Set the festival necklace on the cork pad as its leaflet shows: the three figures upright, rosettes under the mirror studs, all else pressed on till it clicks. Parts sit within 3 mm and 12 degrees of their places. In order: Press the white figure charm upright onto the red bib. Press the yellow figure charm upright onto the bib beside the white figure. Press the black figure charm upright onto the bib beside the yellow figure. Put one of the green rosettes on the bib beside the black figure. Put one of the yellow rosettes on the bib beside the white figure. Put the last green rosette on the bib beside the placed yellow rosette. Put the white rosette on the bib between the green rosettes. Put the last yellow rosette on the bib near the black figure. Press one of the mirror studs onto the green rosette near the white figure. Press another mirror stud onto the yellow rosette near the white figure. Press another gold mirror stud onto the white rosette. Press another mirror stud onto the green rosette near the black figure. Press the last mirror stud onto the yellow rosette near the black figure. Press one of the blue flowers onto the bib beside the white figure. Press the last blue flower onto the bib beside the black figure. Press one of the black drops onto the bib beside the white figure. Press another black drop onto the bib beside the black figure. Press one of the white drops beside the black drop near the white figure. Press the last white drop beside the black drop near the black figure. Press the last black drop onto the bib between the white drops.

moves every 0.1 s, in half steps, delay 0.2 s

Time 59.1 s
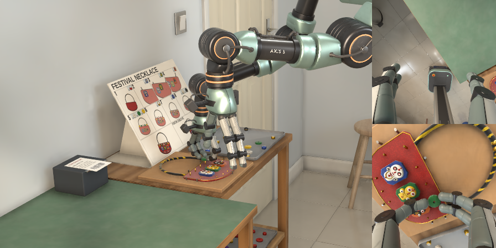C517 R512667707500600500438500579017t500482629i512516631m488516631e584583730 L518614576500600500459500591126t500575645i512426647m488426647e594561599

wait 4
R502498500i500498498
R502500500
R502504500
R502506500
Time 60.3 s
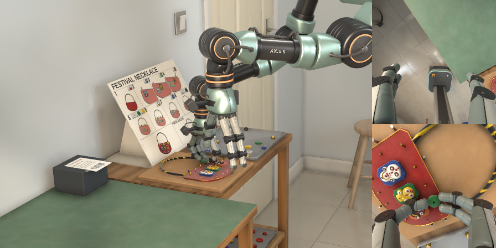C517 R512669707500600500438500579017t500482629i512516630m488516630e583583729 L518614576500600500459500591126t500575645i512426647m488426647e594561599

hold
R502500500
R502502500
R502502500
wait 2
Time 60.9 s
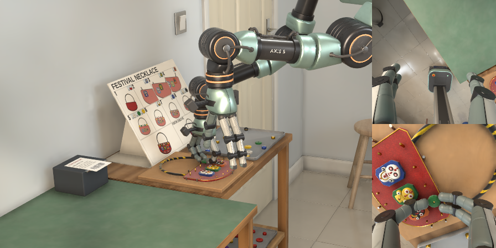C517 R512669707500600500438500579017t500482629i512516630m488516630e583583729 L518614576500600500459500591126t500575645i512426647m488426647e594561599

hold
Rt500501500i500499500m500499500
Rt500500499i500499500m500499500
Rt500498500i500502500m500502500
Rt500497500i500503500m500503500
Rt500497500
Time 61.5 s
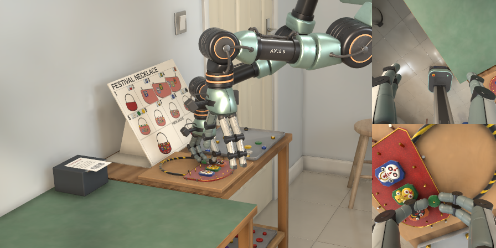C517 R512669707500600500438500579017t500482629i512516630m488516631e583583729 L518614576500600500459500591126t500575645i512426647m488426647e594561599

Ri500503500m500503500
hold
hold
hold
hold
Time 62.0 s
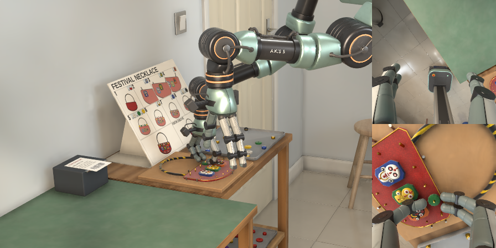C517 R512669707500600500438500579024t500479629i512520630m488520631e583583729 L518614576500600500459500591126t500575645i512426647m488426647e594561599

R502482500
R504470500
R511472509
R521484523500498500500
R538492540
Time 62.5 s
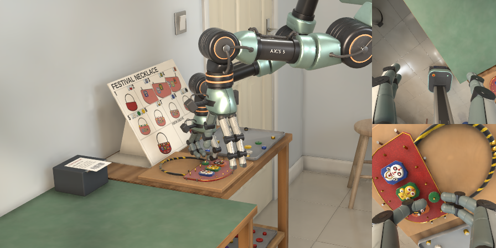C517 R512666707500600500438500579024t500479629i512520630m488520631e584583730 L518614576500600500459500591126t500575645i512426647m488426647e594561599

R553496557
R564498573500498500500
R568498578
R570498580500498500500
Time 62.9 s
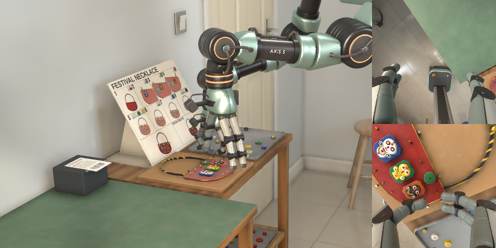C517 R520664717500600500438500578024t500479629i512520630m488520631e591582739 L518614576500600500459500591126t500575645i512426647m488426647e594561599

R572498580500498500500
R572498580
R572500580500496500500
R566506573
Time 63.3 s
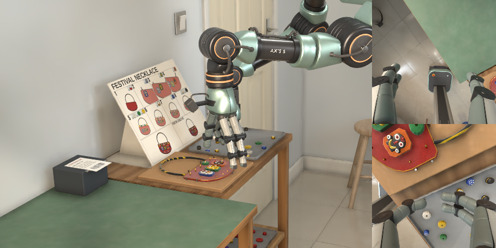C517 R534664733500600500436500577024t500479629i512520630m488520631e601575757 L518614576500600500459500591126t500575645i512426647m488426647e594561599

R560514565
R545518548
R530518530
R515510515500498500500
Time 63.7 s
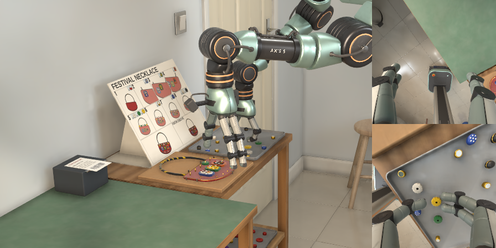C517 R547667748500600500435500576024t500479629i512520630m488520631e608564772 L518614576500600500459500591126t500575645i512426647m488426647e594560599

hold
hold
hold
hold
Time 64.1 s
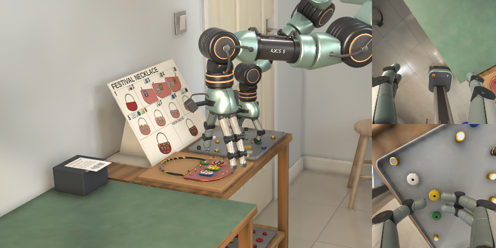C517 R550669751500600500434500575024t500479629i512520630m488520631e610563773 L518614576500600500459500591126t500575645i512426647m488426647e594560599

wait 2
R500506498
R500516498
R500520496
R504518498
R502512498
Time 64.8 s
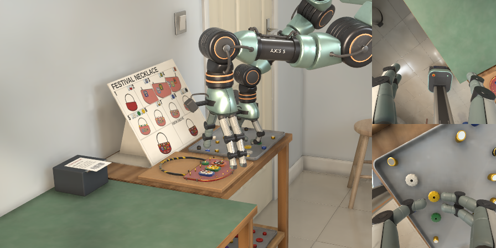C517 R549670751500600500434500575024t500479629i512520630m488520631e610564772 L518614576500600500459500591126t500575645i512426647m488426647e594560599

R502508500
R502502500
hold
hold
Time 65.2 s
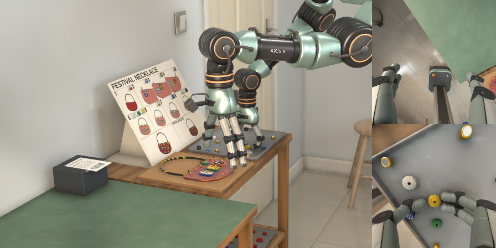C517 R549674751500600500434500575024t500479629i512520630m488520631e610567769 L518614576500600500459500591126t500575645i512426647m488426647e594560599

Rt500506500i500495500m500495500
hold
Rt500506500m500495500
Rt500501500i500495500m500498500
Rt500500499i500499499m500498499
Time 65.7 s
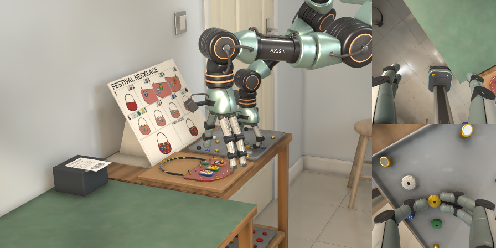C517 R549674751500600500434500575017t500483629i512516630m488517631e610566769 L518614576500600500459500591126t500575645i512426647m488426647e594560599

hold
R502498500
R502492498t500502499i500499499m500498499
R502484498
R502476500
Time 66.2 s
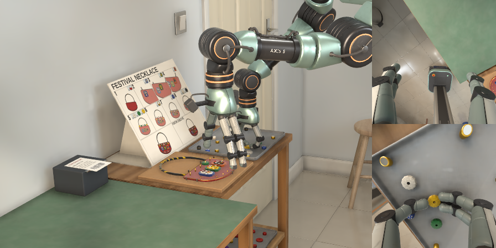C517 R549674751500600500434500575017t500482629i512516630m488516631e610566769 L518614576500600500459500591126t500575645i512426647m488426647e594560599

R504478500
Ri500499500
hold
hold
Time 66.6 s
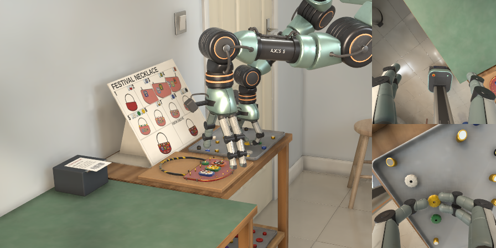C517 R549670751500600500434500575017t500482629i512516630m488516631e610564772 L518614576500600500459500591126t500575645i512426647m488426647e594560599

R502486498
R500474496
R493470486
R482472473500498500500
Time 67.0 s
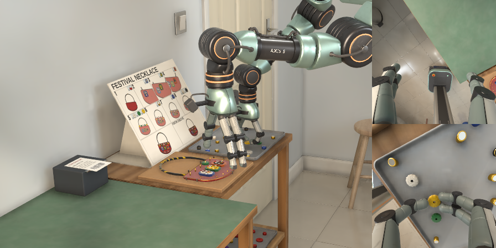C517 R549669751500600500434500575017t500482629i512516630m488516631e610563773 L518614576500600500459500591126t500575645i512426647m488426647e594560599

R463482448500494500500
R446492425500490500500
R435498409500490500500
R426496398500488500500
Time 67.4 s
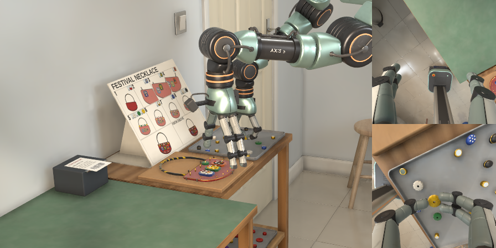C517 R545664745500600500433500574017t500482629i512516630m488516631e608564772 L518614576500600500459500591126t500575645i512426647m488426647e594560599

R424496396500488500500
R426498398500488500500
R426498398500488500500
R426496396500488502500
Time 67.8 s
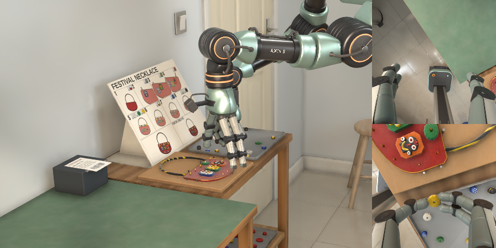C517 R530664725500600500427500569017t500482629i512516630m488516631e600578752 L518614576500600500459500591126t500575645i512426647m488426647e594560599

R424496396500488502500
R428498400500490500500
R431498404500490500500
R439500415500490502500
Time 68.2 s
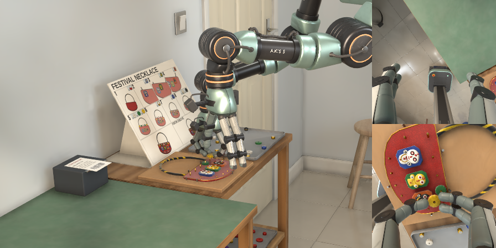C517 R514664704500600499422500562017t500482629i512516630m488516631e587583730 L518614576500600500459500591126t500575645i512426647m488426647e594561599

R459500442500492502500
R476500463500496502500
R491502484
R496504492
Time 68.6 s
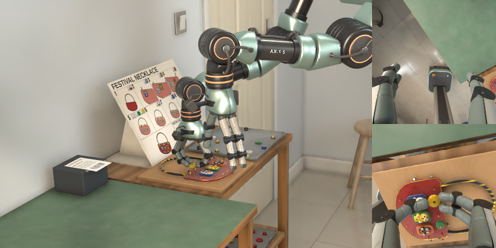C517 R501665687500600500417500556017t500482629i512516630m488516631e572580713 L518614575500600500459500591126t500575645i512426647m488426647e594561599

R498504498
R502504498
R502504500
R502504500
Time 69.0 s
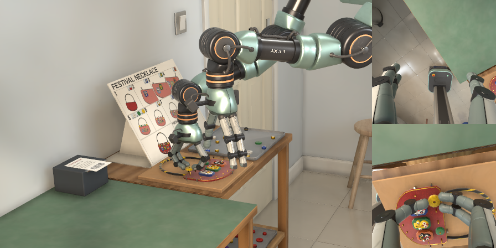C517 R499666684500600500417500556017t500482629i512516630m488516631e570578710 L518614576500600500459500591126t500575645i512426647m488426647e595561599

hold
hold
hold
R504498500500498500500
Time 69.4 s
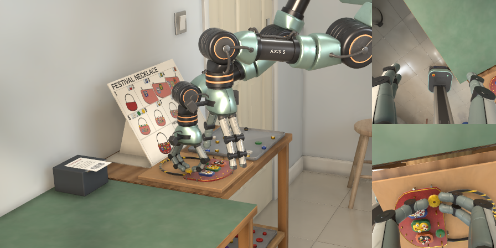C517 R499667684500600500417500556017t500482629i512516630m488516631e569578709 L518614576500600500459500591126t500575645i512426647m488426647e594561599

hold
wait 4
R504500500
R504504500
R504506500
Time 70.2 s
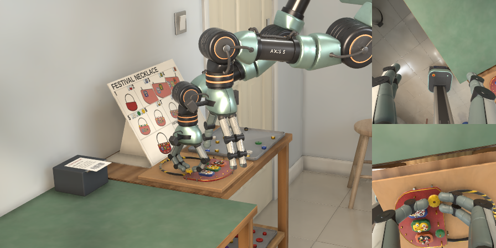C517 R500667684500600500417500555017t500482629i512516630m488516631e569578709 L518614576500600500459500591126t500575645i512426647m488426647e594561599

R502504500
hold
hold
hold
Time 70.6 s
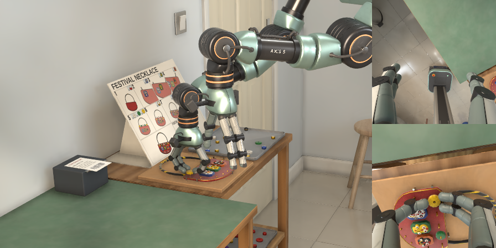C517 R500669684500600500417500555017t500482629i512516630m488516631e569578709 L518614576500600500459500591126t500575645i512426647m488426647e594561599

R502502500
R502506500
hold
R502500500
hold
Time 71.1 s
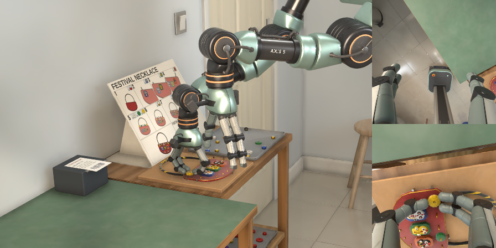C517 R500670684500600500417500555017t500482629i512516630m488516631e568578709 L518614576500600500459500591126t500575645i512426647m488426647e594561599

hold
Rt500501500m500499500
Rt500500499i500499500m500499500
Rt500498500i500502500m500502500
Rt500497500i500503500m500503500
Ri500504500m500504500
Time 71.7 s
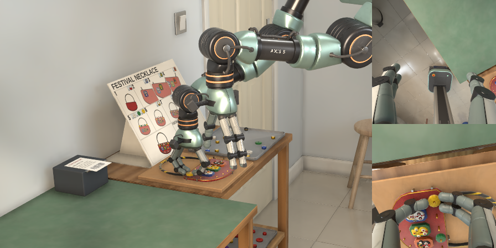C517 R500670684500600500417500555017t500482629i512516630m488516631e568577709 L518614576500600500459500591126t500575645i512426647m488426647e594561599

hold
hold
Ri500501500
hold
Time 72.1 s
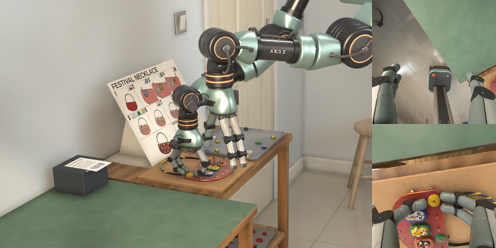C517 R500670684500600500417500555023t500479629i512519631m488520631e568577709 L518614576500600500459500591126t500575645i512426647m488426647e594561599

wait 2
R504480500
R506466502
R513468513
R524482529500496500500
R541492552500492500500
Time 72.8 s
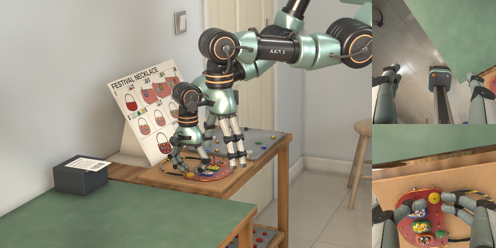C517 R500666684500600500417500555024t500479629i512520631m488520631e572579711 L518614576500600500459500591126t500575645i512426647m488426647e594561599

R558496573500488500500
R573498590500486500500
R579498596500484500500
R582500600500482500500
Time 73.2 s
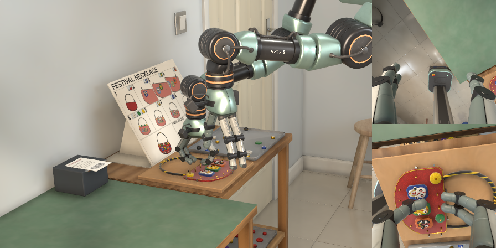C517 R507665694500600500414500551024t500479629i512520631m488520631e580583720 L518614576500600500459500591126t500575645i512426647m488426647e594561599

R582500602500482500500
R582498604500484498500
R580498600500484498500
R582498602500484500500
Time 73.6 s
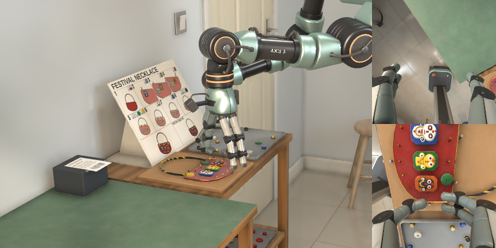C517 R524665715499600500408499540024t500479629i512520631m488520631e596582741 L518614576500600500459500591126t500575645i512426647m488426647e594561599

R582500600500484500500
R582498600500484500500
R582500600500484500500
R575506594500484500500
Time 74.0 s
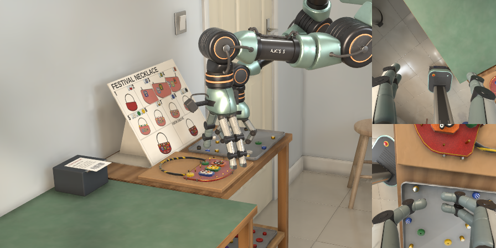C517 R540664735500600500405500530024t500479629i512520631m488520631e606571763 L518614576500600500459500591126t500575645i512426647m488426647e594561599

R564514581500486500500
R551518561500490500500
R534518538500494500500
R517510517
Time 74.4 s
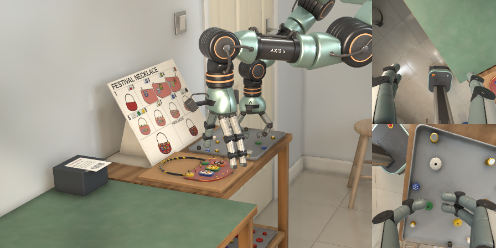C517 R555666755500600500402500519024t500479629i512520631m488520631e611556779 L518614576500600500459500591126t500575645i512426647m488426647e594560599

R506502506
hold
hold
hold
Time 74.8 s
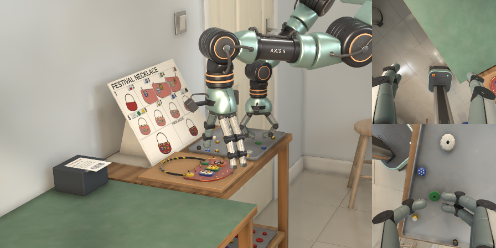C517 R559669760500600500401500516024t500479629i512520631m488520631e613554780 L518614576500600500459500591126t500575645i512426647m488426647e594560599

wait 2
R502506500
R502514500
R502520500
R504518500
R504514498
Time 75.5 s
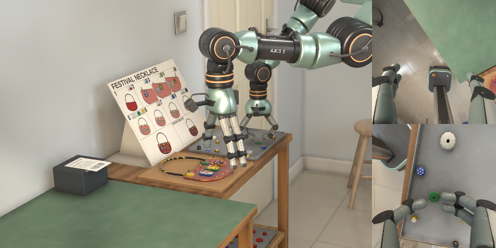C517 R559670760500600500401500516024t500479629i512520631m488520631e613556779 L518614576500600500459500591126t500575645i512426647m488426647e594560599

R502508498
hold
hold
hold
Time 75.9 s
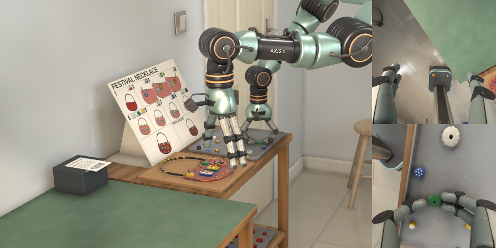C517 R559674760500600500401500516024t500479629i512520631m488520631e614559776 L518614576500600500459500591126t500575645i512426647m488426647e594560599

Rt500505500i500495500m500495500
hold
Rt500505500i500495500m500495500
Rt500500501i500495500m500495500
Rt500500499i500499499m500498499
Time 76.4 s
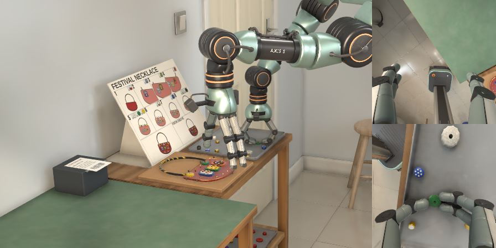C517 R559674760500600500401500516017t500482629i512517631m488517631e614559776 L518614576500600500459500591126t500575645i512426647m488426647e594560599

hold
R504496500
R502492500t500503499i500498499m500498499
R502484500
R502476500
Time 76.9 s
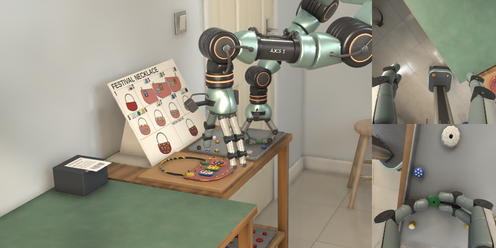C517 R559673760500600500401500516017t500482629i512516630m488516631e614558777 L518614576500600500459500591126t500575645i512426647m488426647e594560599

R504478500
Rt500502499
hold
hold
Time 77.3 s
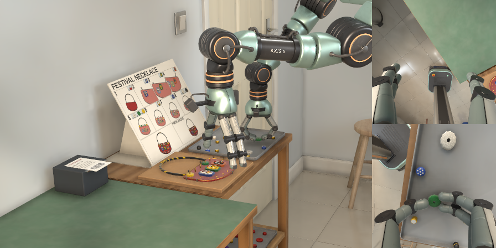C517 R559670760500600500401500516016t500482629i512516631m488516631e613556779 L518614576500600500459500591126t500575645i512426647m488426647e594560599

R500486500
R500474498
R493470488
R483472475500498500500
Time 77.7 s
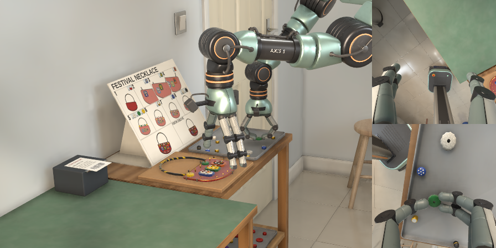C517 R559669760500600500401500516016t500482629i512516631m488516631e613555780 L518614576500600500459500591126t500575645i512426647m488426647e594560599

R465482454
R450492435500498500500
R437498417500496500500
R431498410
